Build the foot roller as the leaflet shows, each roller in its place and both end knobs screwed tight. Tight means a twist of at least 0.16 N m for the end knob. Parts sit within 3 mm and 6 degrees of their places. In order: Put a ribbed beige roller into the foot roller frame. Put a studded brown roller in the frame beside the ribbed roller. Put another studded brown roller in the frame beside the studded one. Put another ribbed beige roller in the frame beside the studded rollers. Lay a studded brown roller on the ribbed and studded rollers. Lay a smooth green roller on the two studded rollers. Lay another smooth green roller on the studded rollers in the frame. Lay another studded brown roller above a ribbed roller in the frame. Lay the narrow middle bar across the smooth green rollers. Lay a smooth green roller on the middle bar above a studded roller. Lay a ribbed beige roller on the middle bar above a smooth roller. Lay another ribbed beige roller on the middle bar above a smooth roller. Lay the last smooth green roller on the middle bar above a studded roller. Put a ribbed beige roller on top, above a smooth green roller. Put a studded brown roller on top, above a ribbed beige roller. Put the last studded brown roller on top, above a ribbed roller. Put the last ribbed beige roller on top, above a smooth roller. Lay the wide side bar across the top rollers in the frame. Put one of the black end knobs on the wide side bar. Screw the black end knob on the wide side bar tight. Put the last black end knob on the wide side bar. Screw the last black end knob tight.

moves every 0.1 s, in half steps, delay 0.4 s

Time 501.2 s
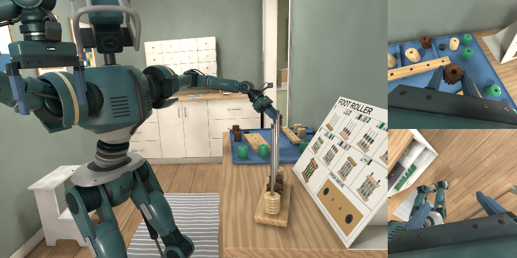C515 R426520383500600498443499418110e354484381 L591568542561568459444500417041e491522598

L474440420499494502500
L475444418500494500500
L476450417500494500500
L476454417500494500500
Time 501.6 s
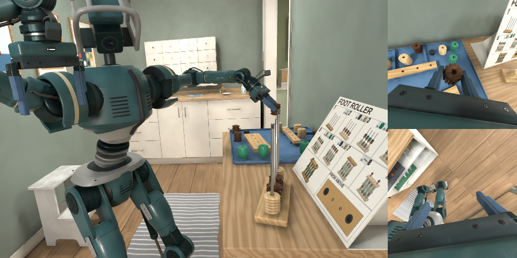C515 R426520383500600498443499418110e354484381 L584553527563568461447500415041e494521597

L476456411500494500500
L474460410498492499500
L474462407498492499500
L474468407500492500500
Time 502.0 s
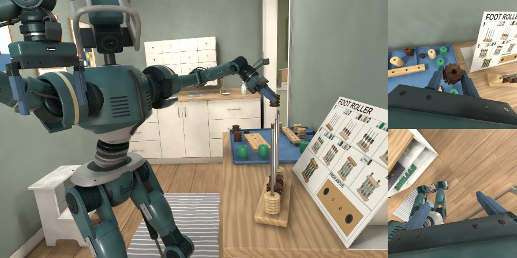C515 R426520383500600498443499418110e354484381 L579542510564568464451500413041e506522590

L478474405500494500500e571488411
L480476404500494500500e563480404
L480474404500494500500
L480480404500494500500
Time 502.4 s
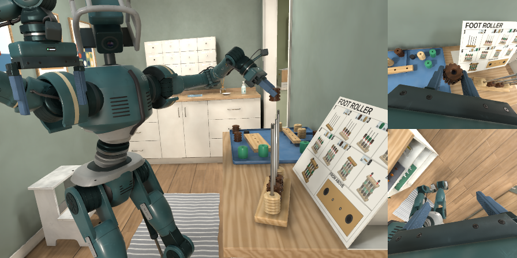C515 R426520383500600498443499418110e354484381 L573533491566568468456500410041e523522575

L479486401500494500500
L481496399500494500500
L481500399
L483506415498498499500
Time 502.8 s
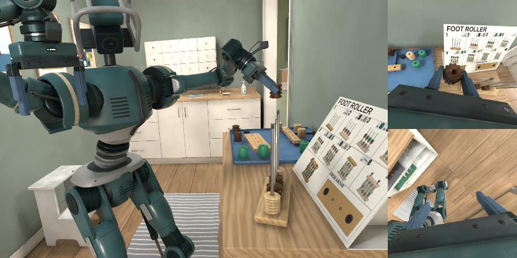C515 R426520383500600498443499418110e354485381 L569528471568568471461500408041e534518554

L486508436
L488512456
L491512471
L495512485
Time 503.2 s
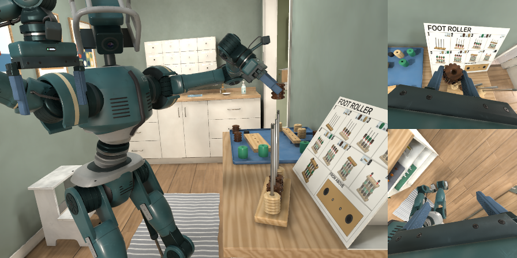C515 R426520383500600498443499418110e354485381 L564527451568568474464500407041e539516533

L498508493
hold
L498502499
hold
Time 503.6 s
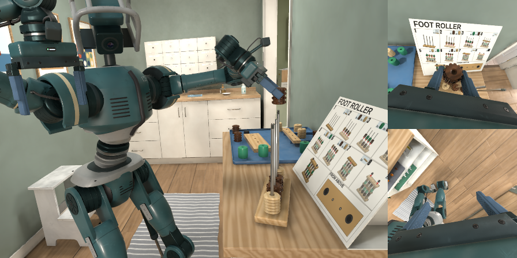C515 R426520383500600498443499418110e354485381 L562529442569568473464500407041e539516526

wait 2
L499502504
L498506506
L500508506
L502508504
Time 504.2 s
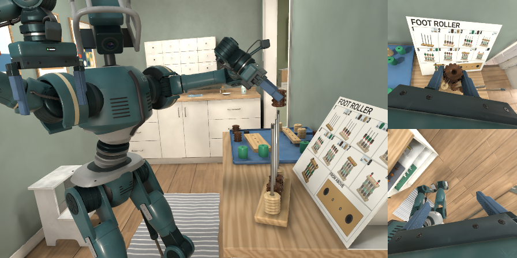C515 R426520383500600498443499418110e354485381 L562531442569568473464500407041e540517526

L502508501
L500510500
L497510500
L499510502
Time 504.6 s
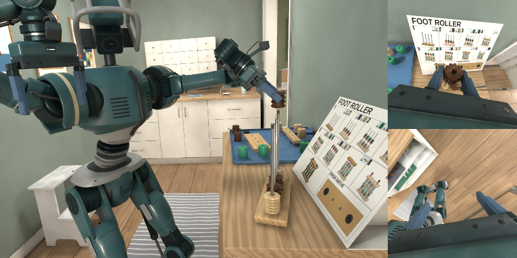C515 R426520383500600498443499418110e354485381 L562532443569568473464500407041e540517527

L500510500
L502512501
L502516501
L503514503
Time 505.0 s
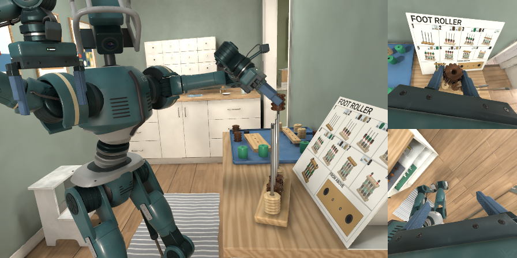C515 R426520383500600498443499418110e354485381 L561534443569567473464500407041e540518527

L502512504
L503512503
hold
hold
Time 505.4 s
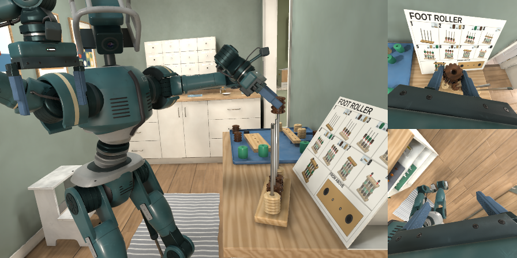C515 R426520383500600498443499418110e354485381 L562536442569567473464499407041e540520528

L500502503
hold
L500504503
L502510501e500498500
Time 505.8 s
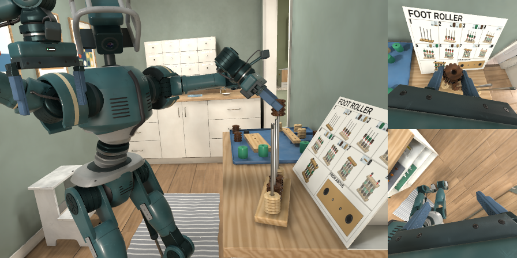C515 R426520383500600498443499418110e354485381 L562538442569567473464499407041e540520528

L502522501e500500503
L502534501
L499544502
L500548500
L500548500
L500548500
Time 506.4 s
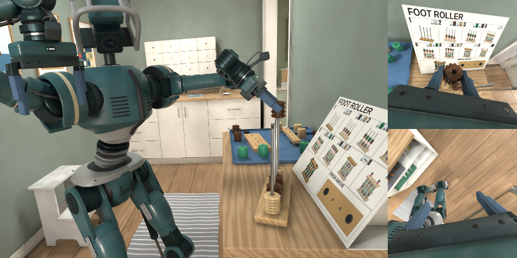C515 R426520383500600498443499418110e354484381 L562541442569567473464499407041e540521529

L499548502
L497548500
L497546500
L497546500
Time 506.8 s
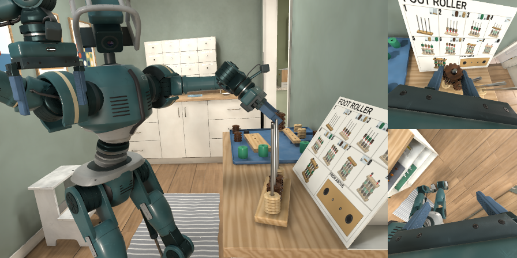C515 R426520383500600498443499418110e354484381 L562551442569568473464500407041e540526529

L497548500502500501500
L497550500
L496552502
L497550503
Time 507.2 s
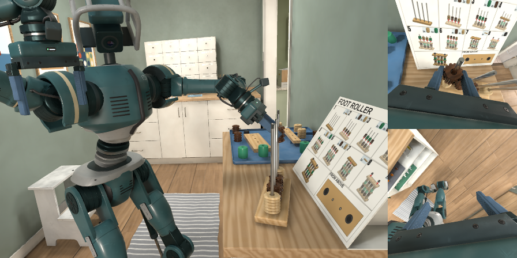C515 R426520383500600498443499418110e354484381 L561559442569567473464500407041e540530530

L497548503
L499542502e499512502
L499534502
L500522500
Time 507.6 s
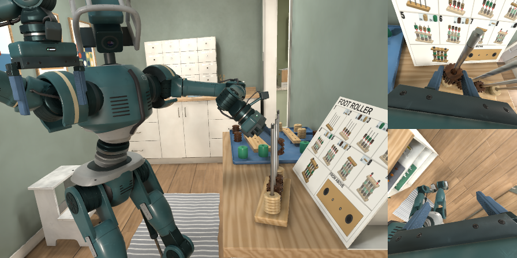C515 R426520383500600498443499418110e354484381 L561571443569568474464500407041e539536530

L502514501
hold
hold
hold
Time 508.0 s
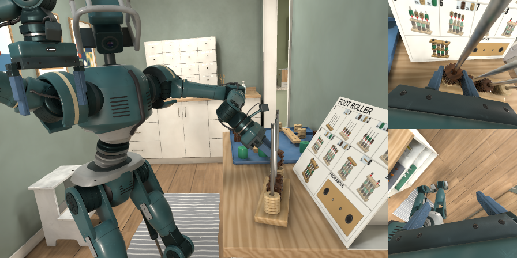C515 R426520383500600498443499418110e354484381 L561579443569568474464500407041e539538530

L500500500500500500514
L500500500500500500509
hold
L500500500
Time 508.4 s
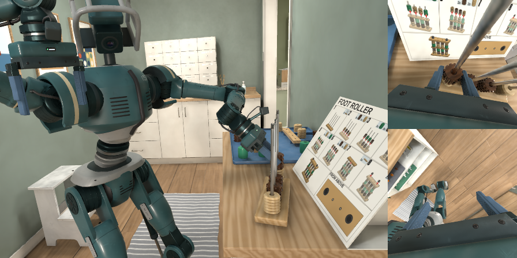C515 R426520383500600498443499418110e354484381 L561580443568568474464500407041e538539530

L497498500
L490494502
L479488506
L467482511
L456478515
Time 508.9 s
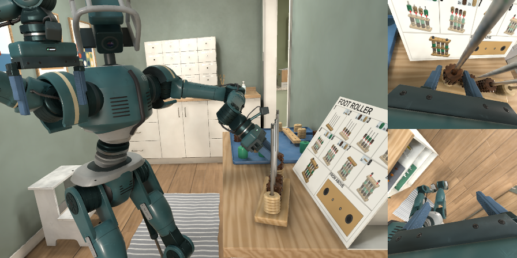C515 R426520383500600498443499418110e354484381 L561580443569568474464500407050e538539530

L454478516
L467482514
hold
L497498500
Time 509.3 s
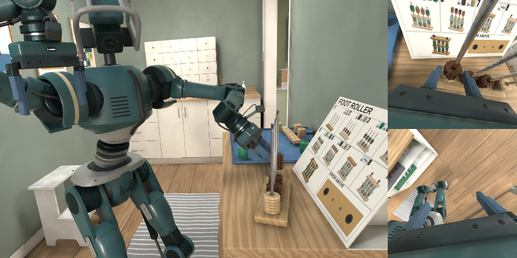C515 R426520383500600498443499418110e354484381 L557578444568568473464500407050e538538531

hold
hold
hold
L500496518500500500513
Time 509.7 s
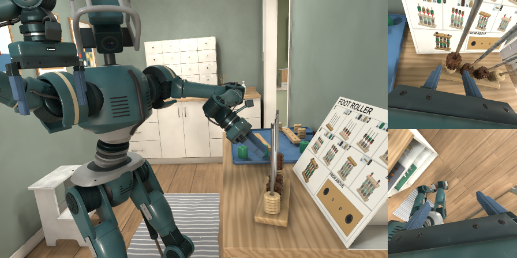C515 R426520383500600498443499418110e354484381 L550575447569568473464500407050e539537531

L502490541
L512484566500502500500
L523482580500506500500e483474601
L537484592500508500500e470470619
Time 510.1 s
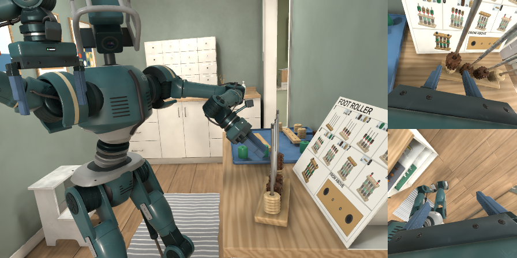C515 R426520383500600498443499418110e354484381 L550575447568568474464500407050e538537532

L547486593500510500500e456472626
L552490587500510500500
L556492579500512500500
L560500572500512500500
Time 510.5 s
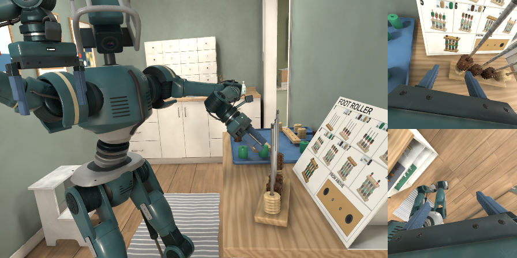C515 R426520383500600499443499418110e354484381 L553572459568568472462500407063e537535545

L564504570500512500500
L565504569500512500500
L567502570500512500500
L568502568500512500500
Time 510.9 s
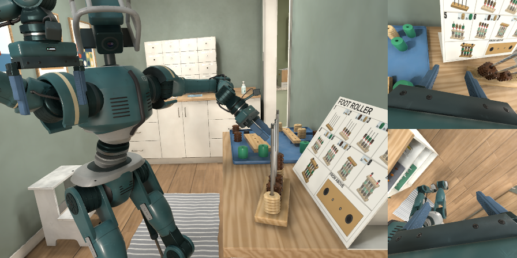C515 R426520383500600498443499418110e354485381 L563570477566568467455500411063e527529569

L571506568500512500500
L573510565500512500500
L576516562500512500500
L577524561500512500500
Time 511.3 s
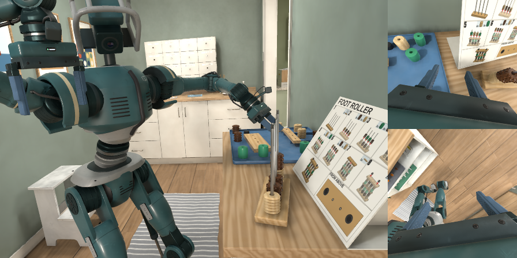C515 R426520383500600498443499418110e354485381 L579570493562568461447500415063e515526584

L575530556501512498500
L565536547501510498500
L551540533
L534536516500504500500
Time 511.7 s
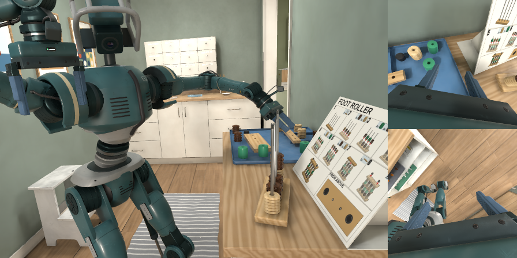C515 R426520383500600498443499418110e354485381 L595573506558568455439499420063e513526585

L519530503
L507516498
hold
hold
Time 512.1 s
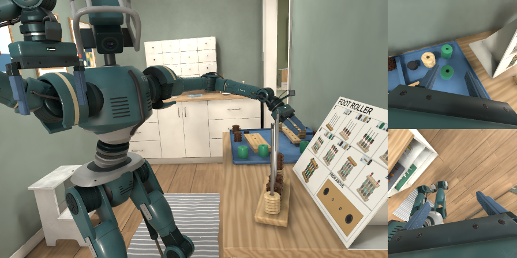C515 R426520383500600498443499418110e354485381 L606579514556568452435500424063e516527583

L500500500
hold
L501504498500500500503
L501512496
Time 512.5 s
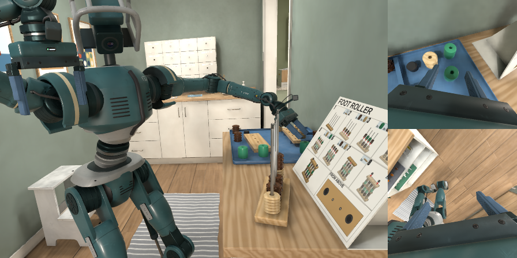C515 R426520383500600498443499418110e354485381 L609583515555568452434500425063e517529581

L504524495500500500495
L507532495
L508536494e514504486
L508538491
L508532494
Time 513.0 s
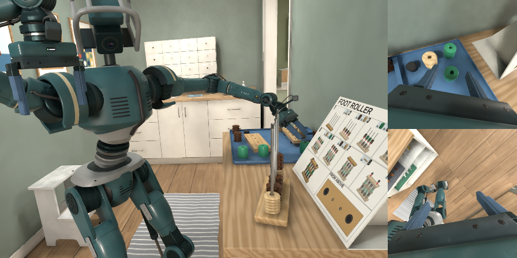C515 R426520383500600498443499418110e354485381 L609585514555568451434500425065e518529580

L504528495
L504518498
L500510497
L500506497
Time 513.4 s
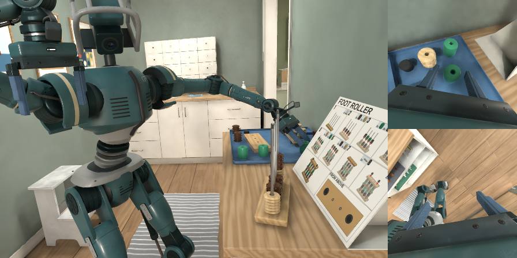C515 R426520383500600498443499418110e354485381 L611591513555568451434500425060e520530578

L500502500
hold
hold
L500500500500500500460
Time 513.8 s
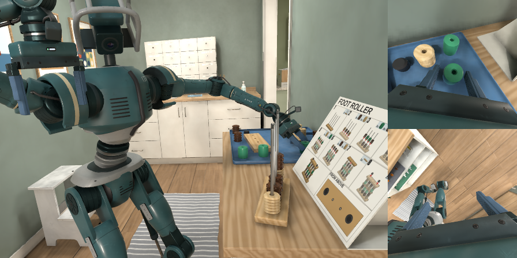C515 R426520383500600498443499418110e354485381 L611596512555568451434500425060e522532576

L500500500500500500460
L500500500500500500460
L500500500500500500460
L500500500500500500490
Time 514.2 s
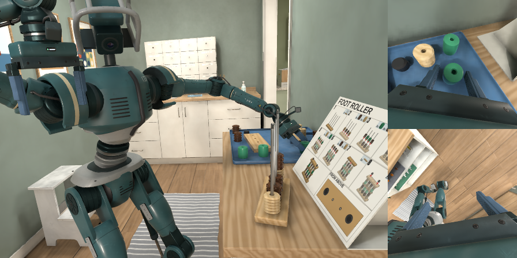C515 R426520383500600498443499418110e354485381 L611596512555568452434500425060e522532576

L500500500500500500490
L500500500500500500490
hold
hold
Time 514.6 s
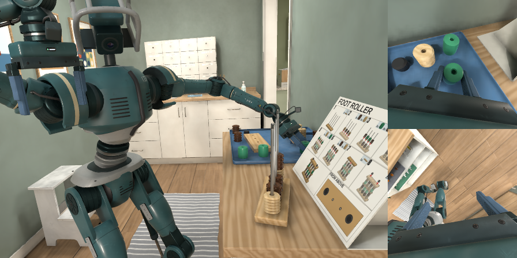C515 R426520383500600498443499418110e354485381 L611596512555568452434500425041e522532576

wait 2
L500486500
L498468499
L498446493
L492432488
L482418484500498500500
L473410479500496500500
L467406471500494500500
L463410463500494500500
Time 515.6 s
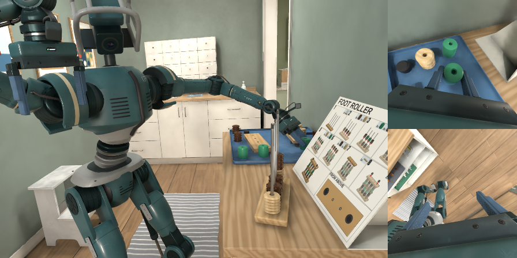C515 R426520383500600498443499418110e354485381 L611588511555568452434500425041e520529578

L457414458500492500500
L450420454500492500500
L449426452500492500500
L451432450500492500500
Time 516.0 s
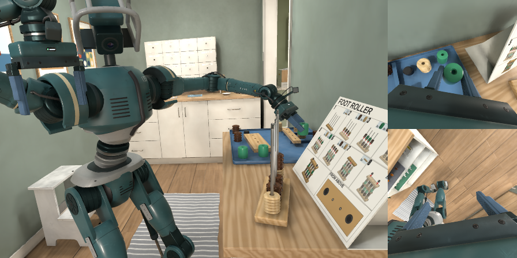C515 R426520383500600498443499418110e354485381 L605570506557568454437500422041e517526581

L449436446500490500500
L446438443500488500500
L443440438499488502500e531480461
L442440435499488502500
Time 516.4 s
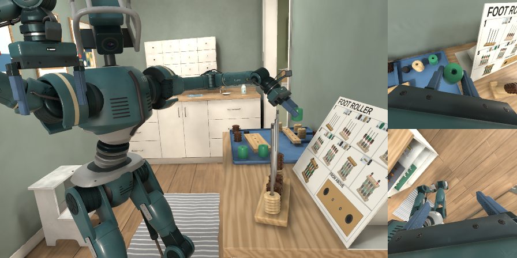C515 R426520383500600498443499418110e354485381 L595553497560568457442500419041e518524580

L445444429500486500500
L446452425500486500500
L447454418500486500500
L447458418502486501500
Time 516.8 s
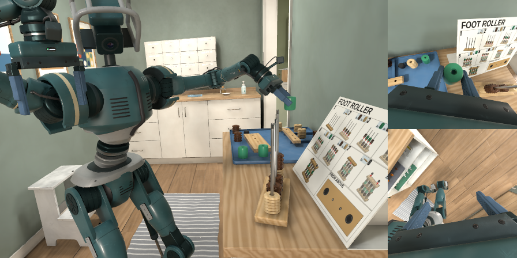C515 R426520383500600498443499418110e354485381 L583540485563568462449499414041e525521572

L451466416500488500500
L455476414500490500500e526466399
L457488411500492500500e517470399
L460496408e512476397
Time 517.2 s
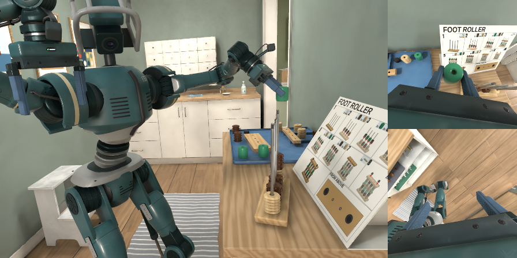C515 R426520383500600498443499418110e354485381 L573531471566568468457499410041e532517560

L467510406500498500500e506488400
L477520407
L485530425
L489530446
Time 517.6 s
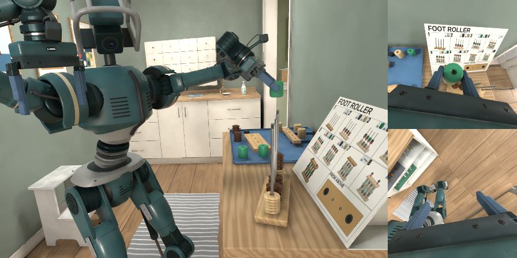C515 R426520383500600498443499418110e354485381 L562526451569568474465500406041e538509533

L492528467
L495522478
L498514487
L500508494
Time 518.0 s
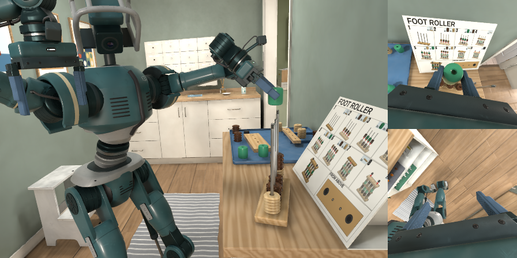C515 R426520383500600498443499418110e354485381 L557529435569568475465500406041e538509519

L498504499
hold
hold
L500500500
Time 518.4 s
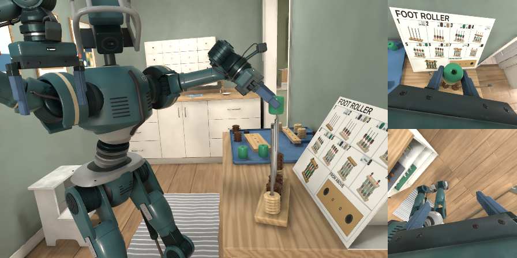C515 R426520383500600498443499418110e354485381 L556534429569568474465500406041e538511514

L500504500
L498508499
L498510499
L500508500
L499508502
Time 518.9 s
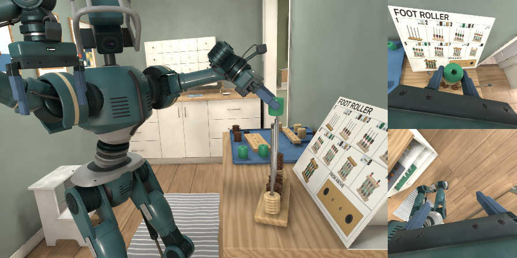C515 R426520383500600498443499418110e354485381 L556535429569568474465500406041e538512514

L499510502
L500510500
L501510498
L501510498
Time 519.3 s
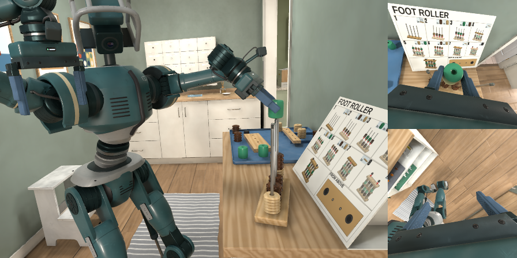C515 R426520383500600498443499418110e354485381 L556536429569568474465500406041e538512514

L500512500
L500512500
L500512500
L500512500
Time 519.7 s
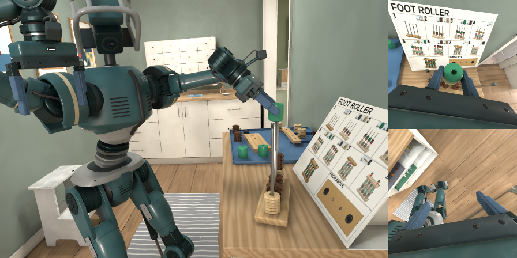C515 R426520383500600498443499418110e354485381 L556539429569568474465500406041e538513514

L500508500
hold
hold
L499510502
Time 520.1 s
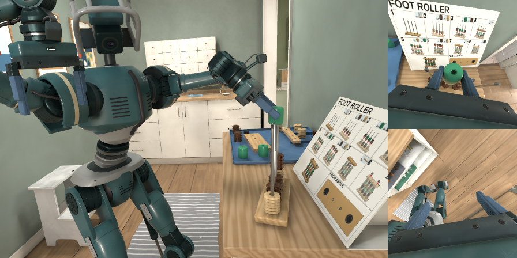C515 R426520383500600498443499418110e354485381 L556541429569568474465500406041e538515514

L500522500
L502536501
L503544500
L501548498
L498550499
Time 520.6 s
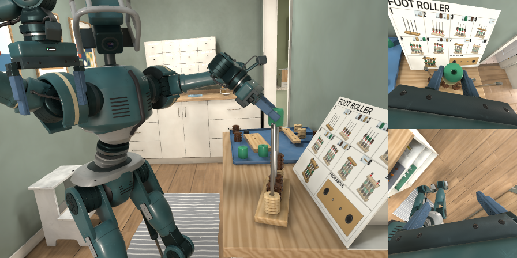C515 R426520383500600498443499418110e354485381 L556543429569568474465500406041e539516515

L497550500
L499548502e500516500
L502546501
L502548501
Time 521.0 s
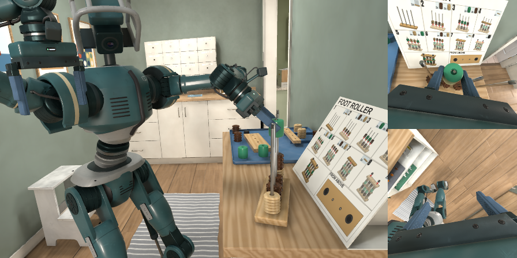C515 R426520383500600498443499418110e354485381 L556552429569568474465500406041e539521515

L502550501
L501550498
L500550500
L502548501
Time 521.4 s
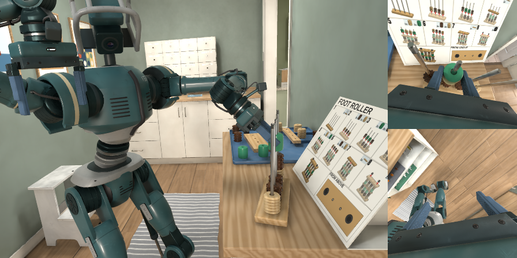C515 R426520383500600498443499418110e354485381 L556561429569568474465500406041e539524515

L502540501
L502532501
L500524500
L500516500
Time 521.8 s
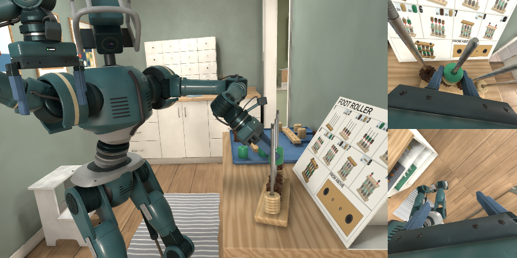C515 R426520383500600498443499418110e354485381 L556572429569568474465500406041e539530515

L500508500
hold
hold
L500500500500500500515
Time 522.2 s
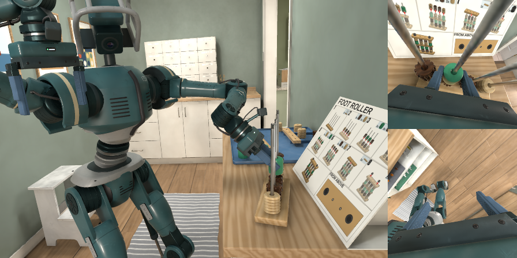C515 R426520383500600498443499418110e354485381 L556579429569568474465500406041e538534515

L500500500500500500506
hold
hold
L497500500
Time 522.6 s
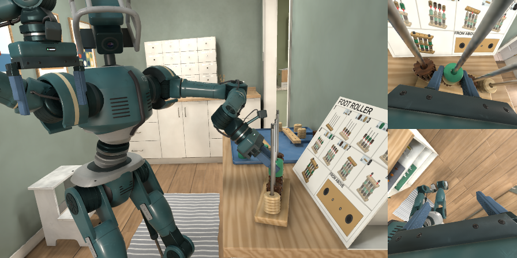C515 R426520383500600498443499418110e354485381 L556580429569568474465500406041e538534515

L493496502
L485492505
L474484512
L463476519e502484504
L456474521
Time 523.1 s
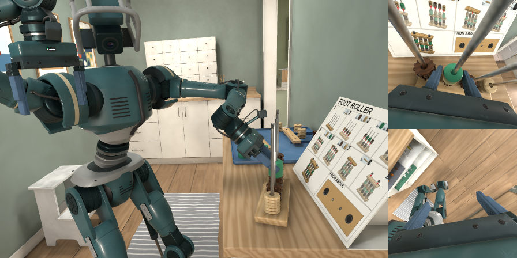C515 R426520383500600498443499418110e354485381 L556580429569568474465500406047e538534515

L456478518
L471486509
hold
hold
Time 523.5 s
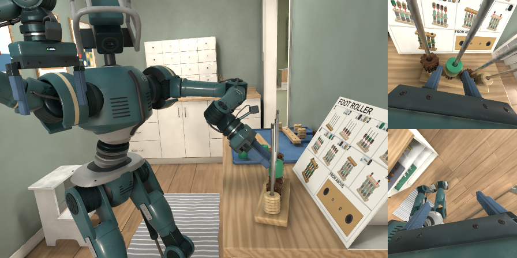C515 R426520383500600498443499418110e354485381 L549576433569568474465500406047e539531516

hold
L500494518500500500515
L499488541500502500500
L501482569500506500500
L507484587500512500500
